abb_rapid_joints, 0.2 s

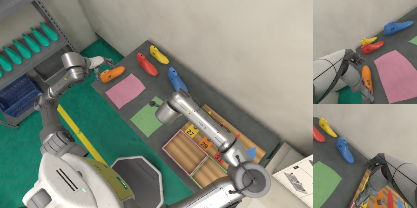R joints 90 45 -63 110 -115 94 -99, 561 -26 185, 0 0 -100, 100 0 0, 104, tips 9 -10 133, 25 112 135, 7 113 135, -11 113 131. L joints 7 66 20 135 65 -96 35, 488 466 158, 0 0 -100, -100 0 0, 104, tips 9 10 133, 25 -112 135, 7 -113 135, -11 -113 131. Torso joints 605. Base. Camera 285 -186 978, 26 31 -91, 65 -76 -7
T_ROB_R: MoveAbsJ [90.5,45.1,-62.9,110.3,-115.0,93.7,-98.7], vmax, fine, tool0;
T_ROB_R: g_MoveTo 103.7;
T_ROB_R: Set_thumb [8.8,-9.9,133.1];
T_ROB_R: Set_index [24.9,112.2,134.9];
T_ROB_R: Set_middle [6.5,112.7,135.4];
T_ROB_R: Set_ring [-11.4,113.0,131.4];
T_ROB_L: MoveAbsJ [6.8,65.9,19.7,134.8,65.3,-96.1,34.8], vmax, fine, tool0;
T_ROB_L: g_MoveTo 103.7;
T_ROB_L: Set_thumb [8.8,9.9,133.1];
T_ROB_L: Set_index [24.9,-112.5,134.8];
T_ROB_L: Set_middle [6.5,-112.6,135.3];
T_ROB_L: Set_ring [-11.4,-113.2,131.3];
Set_torso [605.0];
Set_base [0.0,0.0,0.0];

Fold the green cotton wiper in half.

T_ROB_R: MoveAbsJ [90.5,45.1,-62.9,110.2,-114.9,93.7,-98.8], vmax, fine, tool0;
